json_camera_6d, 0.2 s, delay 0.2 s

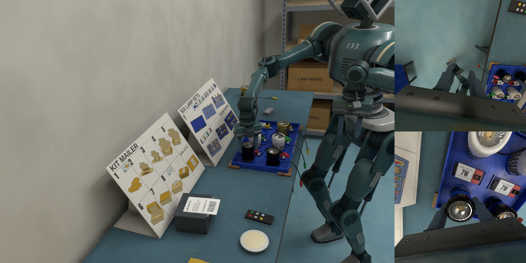R 221 73 1383, 10 88 47, 98 -16 11, 58. L 505 3 1057, 10 88 47, -85 -17 50, 39. Base. Camera 1605, -10 -88 -47
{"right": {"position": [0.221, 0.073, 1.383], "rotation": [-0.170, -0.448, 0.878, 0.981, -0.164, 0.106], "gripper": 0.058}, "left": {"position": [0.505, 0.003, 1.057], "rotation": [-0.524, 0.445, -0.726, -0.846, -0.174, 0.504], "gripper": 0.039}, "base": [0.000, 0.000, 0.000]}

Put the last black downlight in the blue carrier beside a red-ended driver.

{"right": {"position": [0.222, 0.083, 1.388], "rotation": [-0.170, -0.448, 0.878, 0.981, -0.164, 0.106], "gripper": 0.052}, "left": {"position": [0.505, 0.003, 1.057], "rotation": [-0.524, 0.445, -0.726, -0.846, -0.174, 0.504], "gripper": 0.039}, "base": [0.000, 0.000, 0.000]}
